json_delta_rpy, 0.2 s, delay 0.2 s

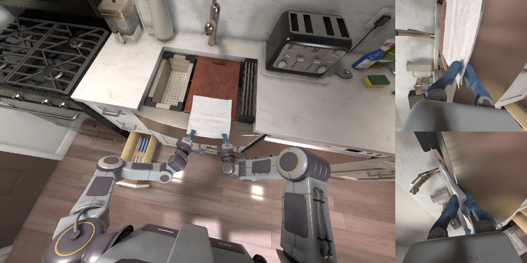R 452 -82 883, 93 19 -31, -30 -6 -95, 2. L 443 78 882, 93 -20 -31, -30 6 -95, 2. Base. Camera 215 10 1514, 36 7 -93, 18 -98 0

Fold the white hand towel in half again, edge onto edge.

{"right": {"position": {"x": 14.1, "y": 1.6, "z": 17.3}, "rotation": {"roll": -0.4, "pitch": 2.0, "yaw": 0.0}, "grip": 0.00}, "left": {"position": {"x": 15.4, "y": -0.1, "z": 17.7}, "rotation": {"roll": 0.6, "pitch": 2.1, "yaw": 0.0}, "grip": 0.00}}
